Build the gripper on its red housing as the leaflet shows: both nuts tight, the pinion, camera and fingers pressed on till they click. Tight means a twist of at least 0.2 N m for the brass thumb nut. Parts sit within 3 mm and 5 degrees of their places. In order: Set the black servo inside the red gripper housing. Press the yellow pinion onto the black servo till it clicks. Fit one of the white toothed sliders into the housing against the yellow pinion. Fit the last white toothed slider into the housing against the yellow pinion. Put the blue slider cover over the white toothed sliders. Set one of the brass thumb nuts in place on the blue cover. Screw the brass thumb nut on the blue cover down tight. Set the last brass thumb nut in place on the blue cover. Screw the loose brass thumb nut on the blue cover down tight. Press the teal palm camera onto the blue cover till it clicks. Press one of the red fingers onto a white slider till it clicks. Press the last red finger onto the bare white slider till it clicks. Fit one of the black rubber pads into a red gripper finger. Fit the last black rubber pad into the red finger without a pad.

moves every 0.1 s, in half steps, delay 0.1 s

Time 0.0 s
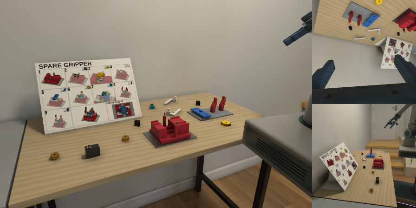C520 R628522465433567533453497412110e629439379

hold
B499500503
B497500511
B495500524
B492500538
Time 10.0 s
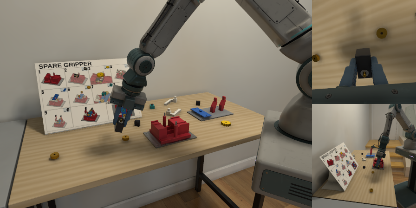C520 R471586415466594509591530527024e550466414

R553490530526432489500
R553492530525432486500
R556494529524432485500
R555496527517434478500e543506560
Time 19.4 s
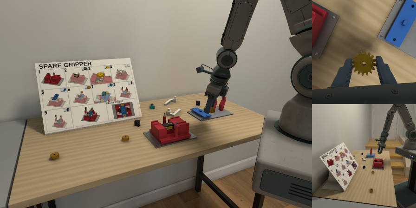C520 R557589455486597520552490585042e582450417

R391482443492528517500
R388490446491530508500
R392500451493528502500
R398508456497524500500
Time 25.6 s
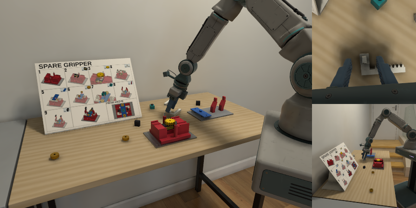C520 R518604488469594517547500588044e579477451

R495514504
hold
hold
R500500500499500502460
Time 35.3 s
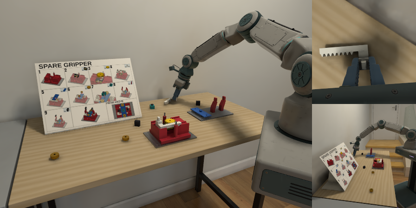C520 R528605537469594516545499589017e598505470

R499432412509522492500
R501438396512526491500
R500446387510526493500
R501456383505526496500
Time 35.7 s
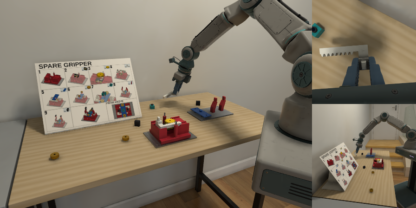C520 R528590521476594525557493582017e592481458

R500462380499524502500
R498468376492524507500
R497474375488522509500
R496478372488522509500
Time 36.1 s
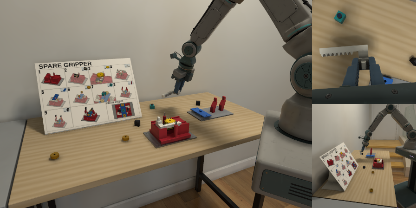C520 R528583500480593530568491573017e582462438

R496484372490522507500
R495488371491524506500
R496496372495524504500e475468414
R498502376500524500500e467474410
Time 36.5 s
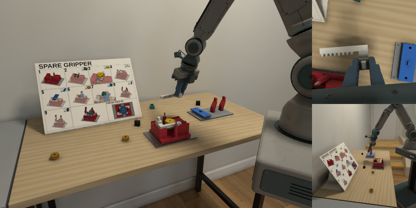C520 R527579471479594527581501559017e579453421

R501514393501520498500e455486414
R498522413501516498500e444498415
R497530428501514498500e439508419
R498536446e433518429
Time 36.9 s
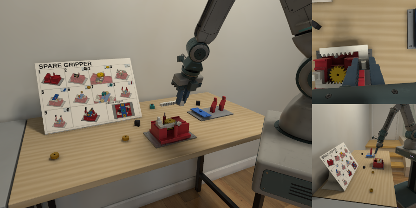C520 R527581450483594530588501547017e570449403

R499540464503504500500e434524445
R499528484e455520466
Re481510486
hold
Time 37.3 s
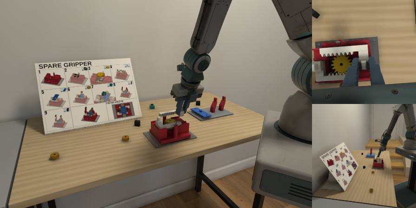C520 R526588442485594532590499544017e558453392

hold
hold
R500508500
R500516500498500499500
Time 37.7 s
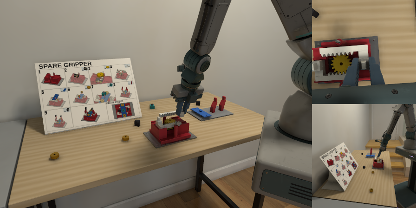C520 R527588442485594532590499543017e557453392

R498520499
R500516500
R501518498
R500518500
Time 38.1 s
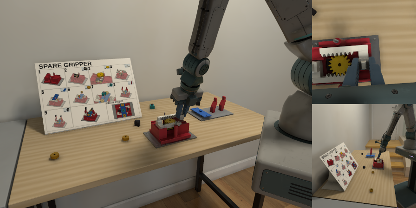C520 R527591442486594531590499543017e553456390

R499512502
hold
hold
R502502501500500500510
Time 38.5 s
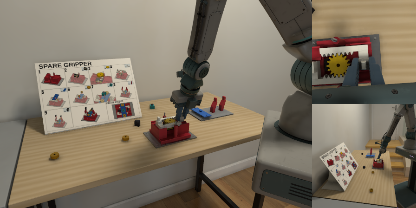C520 R526593441486594531590499544017e549459387

R502500501500500500509
hold
hold
hold
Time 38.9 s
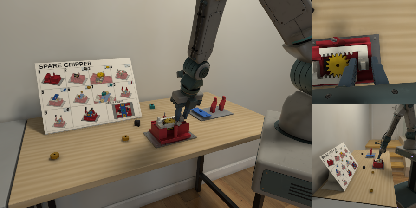C520 R527593442486594531590499544026e549459387

hold
hold
R500484500
R500466500
R503452502
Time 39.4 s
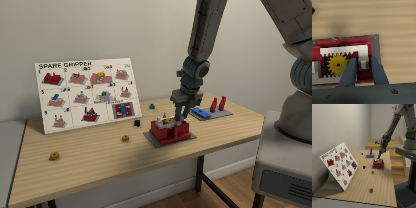C520 R526591441486594531590499543026e550458388

R507450510
R520460530496500502500
R534472551495500504540
R544490561491500506540
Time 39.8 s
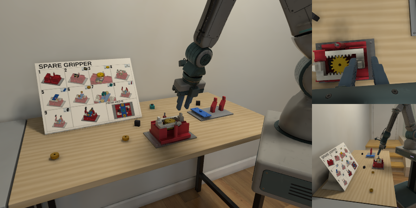C520 R528583444485594531590500544026e568449400

R541500561490498507536
R543508562490498507500
R552514577495500504500
R563520590502502497500
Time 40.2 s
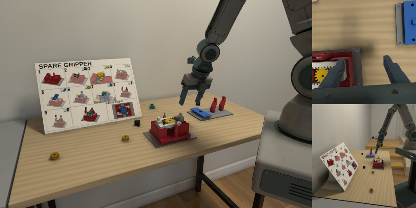C520 R538582457480595524589507544070e581449415

R567528598508502493500
R564534598509502492500
R560546593508502493500
R552552584
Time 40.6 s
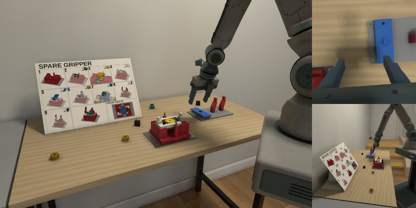C520 R551589476485595528590502543070e584454426

R534552561
R520544537501502498500
R505528516501500498500
hold
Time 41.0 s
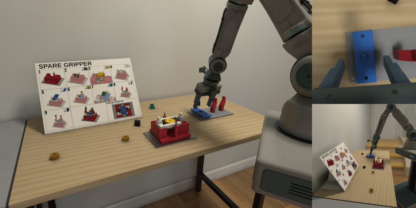C520 R557599487486595529590500543070e580462436

hold
hold
hold
hold
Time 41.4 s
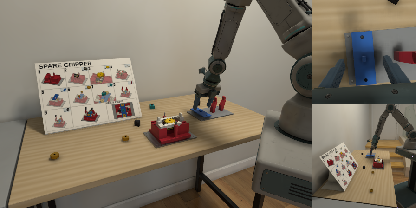C520 R557599488486595529590500543070e578463437

R499514504
R495528506
R494534508
R495526506
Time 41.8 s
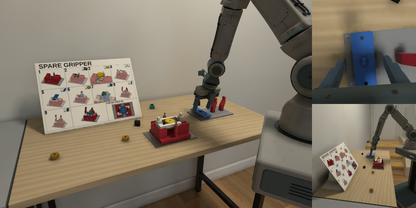C520 R557602488486595529590500543070e576465438

R499514504
hold
hold
R500500500500500500460
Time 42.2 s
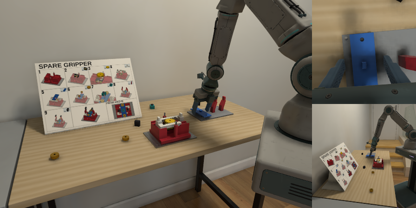C520 R556605489486595529590500543070e572468439

R500500500500500500460
R500500500500500500460
R500500500500500500490
R500500500500500500490
R500500500500500500490
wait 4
R498480499
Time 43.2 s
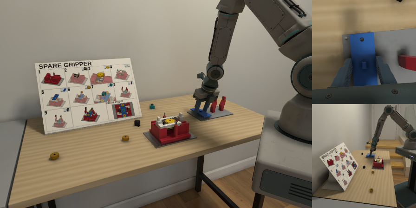C520 R556605489486595529590500543043e572468439

R497460498
R489442484
R478436469499500502500
R457436445498498503500
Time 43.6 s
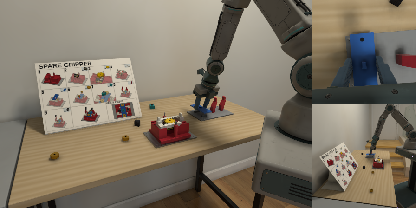C520 R555599488486595529590500543043e578463437

R443438427496498505500
R432450411494498508500
R428460406494498508500
R427470405491498508500
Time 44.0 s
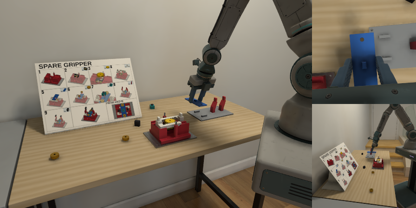C520 R545587475483595527590504544043e584454427

R426476402
R426484402498500499500e462488444
R426492402505502494500e442494434
R429500409507502490500e434500435
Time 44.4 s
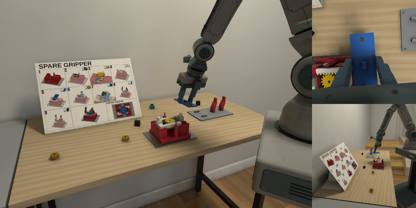C520 R530581456480595524589508544043e579450416

R435508413507502490500e431508435
R452520434
R470526457502500497500
R488518483
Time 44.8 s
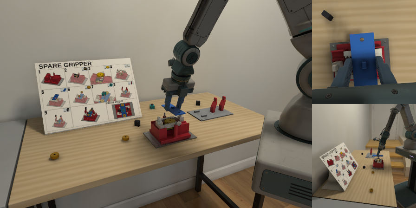C520 R517583439486595529590500543043e566451404

R494508495
hold
R500500500
hold
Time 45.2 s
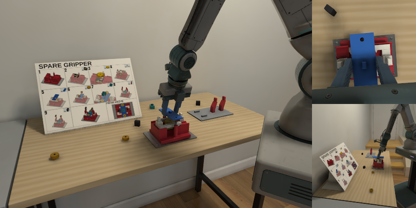C520 R515585437487595529590500543043e562453403

R502502501
R500510500
R500516500
R500516500
R500514500
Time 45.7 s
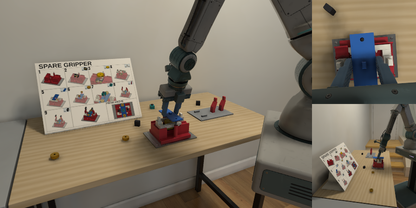C520 R515587437487595529590500543043e561454402

R500514500
R500516500
R500518500
R500514500
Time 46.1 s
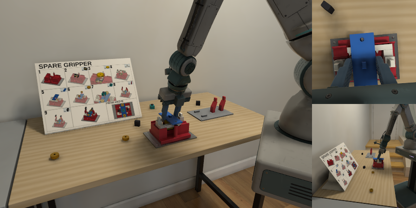C520 R515590437487595529590500543043e557455401

R500508500
hold
hold
R500500500500502500510
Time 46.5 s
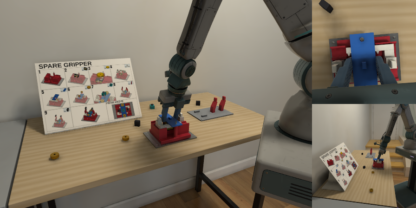C520 R515592437486595529590500543043e555457400

R500498500500502500509
hold
hold
hold
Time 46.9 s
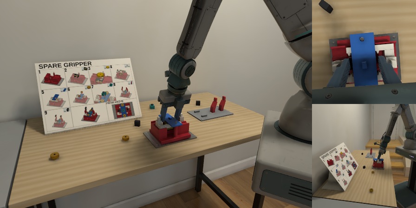C520 R515592437487595529591500543052e555457400

hold
hold
R501480498500498500500
R498460499500496500500
R482444494499486502500
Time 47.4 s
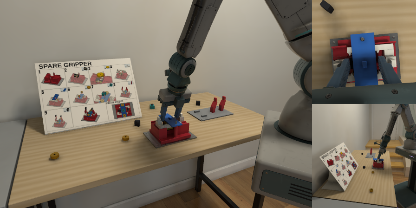C520 R515589436487595529590500543052e556456400

R458448489495472504500
R421472478491456506500
R394502471491444508500
R381534465496440505500
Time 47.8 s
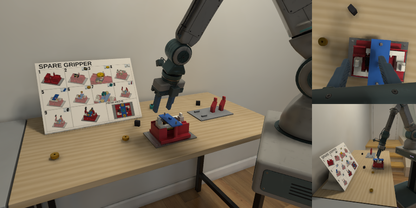C520 R507581434480595524581503558052e566452407

R382554467504438501500
R393570469510440497500e417576537
R407578477511444498500e420580533
R434574485507460500500
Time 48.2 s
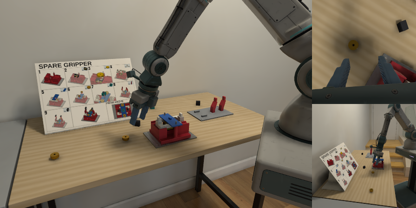C520 R482592428471595513546502589052e554464417

R460560493504478501500
R482534497502492501500
hold
hold
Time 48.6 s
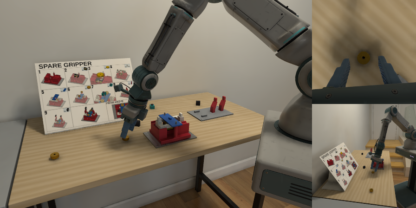C520 R474602426469594511533500594052e544475420

hold
R497514500
R493526500
R492532501
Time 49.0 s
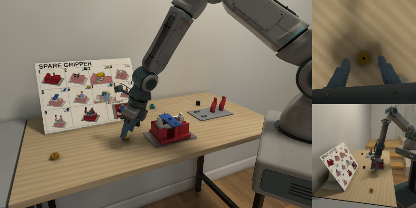C520 R474604426469594511533500594052e543475420

R492526501
R496516502
hold
hold
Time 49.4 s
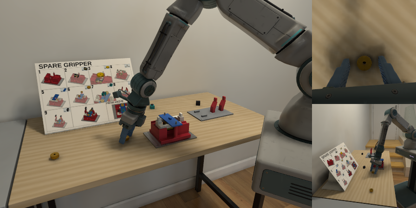C520 R472608427469594511533500594052e539479419

R500498500500500500460
R500500500500498500460
R500500500500500500469
R500500500500500500500
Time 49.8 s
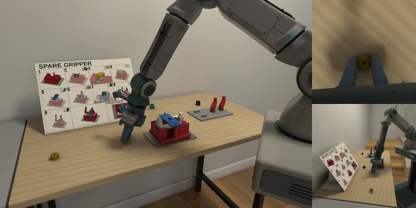C520 R472608427469594511533500594025e539479419

hold
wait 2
R502482501
R506462502500502500500
R520438500500504500500
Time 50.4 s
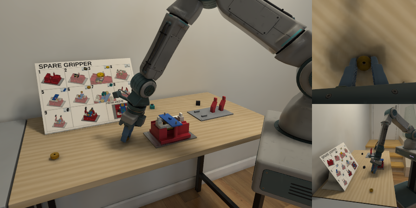C520 R472608427469594511533500594025e540479419

R536428499499506502500
R558422499499506502500
R578426499499508502500
R594434498498508499500
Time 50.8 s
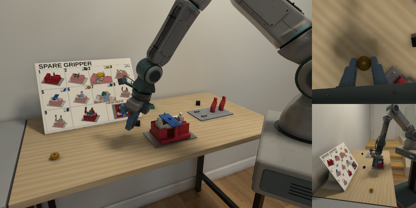C520 R477596427468594512536500593025e550468418

R601446499500510497500e585438484
R606458499500510497500e581446479
R608468499500508497500e572450467
R607484498500508497500e555458457
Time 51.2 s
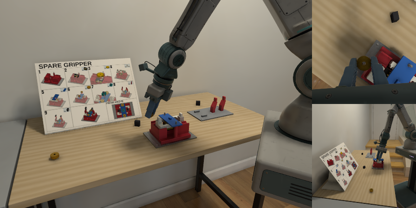C520 R499582426469594514542500591025e566455413

R601502499501508498500e531468448
R568516499e500484450
R537520498e473498452
R517524498e455508446
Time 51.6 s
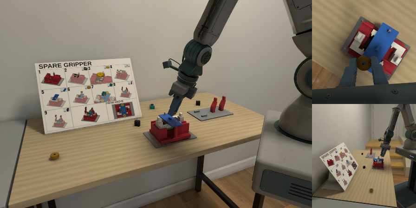C520 R517581426471594515546500589025e573448403

R510516500e462508451
Re480504470
hold
hold
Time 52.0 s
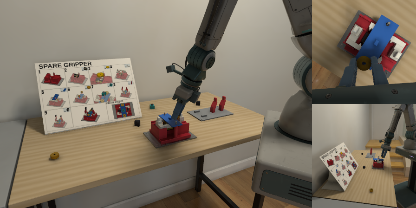C520 R520585425471594515546500589025e567449395

hold
R501508498
R503516500
R501518498
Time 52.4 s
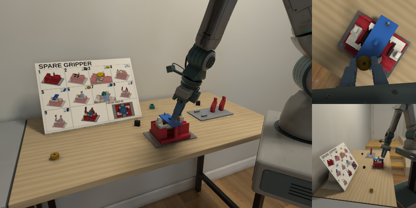C520 R520585426471594516547500588025e566449394

R500514500
R500512500
R500512500
R500508500
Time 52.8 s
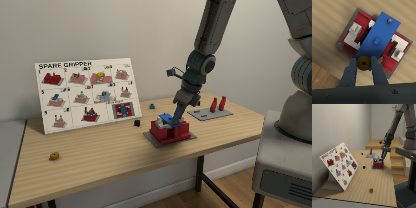C520 R520588425471594516547500588025e560452390

hold
hold
R500502500500500500512
hold
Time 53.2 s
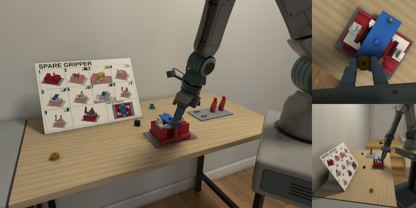C520 R520589425471594516547500588025e559452390

hold
hold
R500498500500496500500
R500500500504474491500
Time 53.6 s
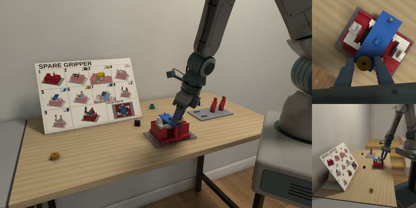C520 R520589425471594516547500588037e558453389

R501502498509450484500e518496539
R500500503512444484500
R499500502510452487500
R500500500507458488500
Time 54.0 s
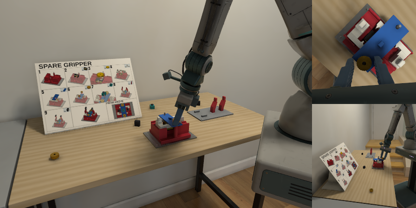C520 R521589425475596513521492597037e561452395

R501502498505458486500
R500500500507458488500
R500502500508442483500
R500502500508414479500
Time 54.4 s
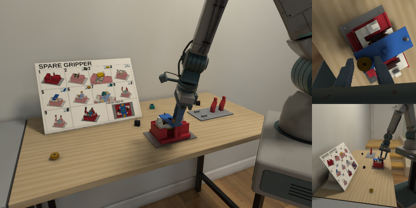C520 R520589425479597511495488599037e558453390

R498502499509392474500e480512493
R502502501506384475500
R502502501502382477500
R500504500498382479500e475516496
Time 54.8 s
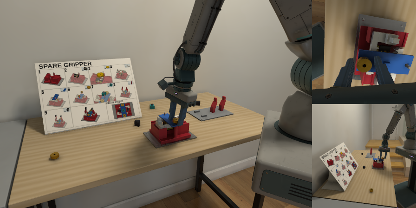C520 R520590425490599505429489570037e554455388

R500502500498382483500e474516485
R498500499500380490500e484510485
R500500500501380498500e495502496
R500500500500380500500e500500500
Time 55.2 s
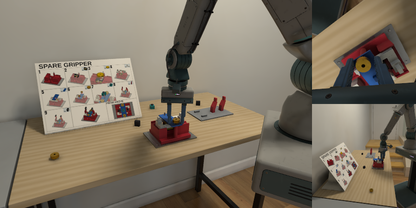C520 R520590425500600500400500495037e550458387

R500500500500390500500e500500497
R500500500500408500500
R500500500500438500500e503498502
R502500501500470500500
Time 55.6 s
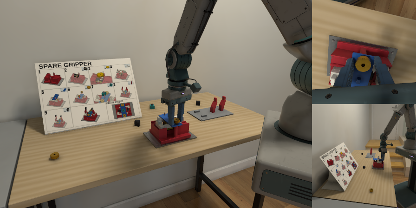C520 R520590425500600500431500427037e550458387

R500500500
hold
hold
R500500500500458500500e500500497
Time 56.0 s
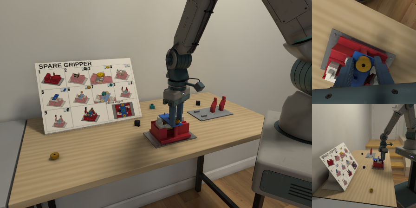C520 R520590425500600500441500419037e550458387

R500500500500416500500e500500497
R500500500500394500500e500500497
R500500500500392500500e498498499
R500500500500390500500e500498500
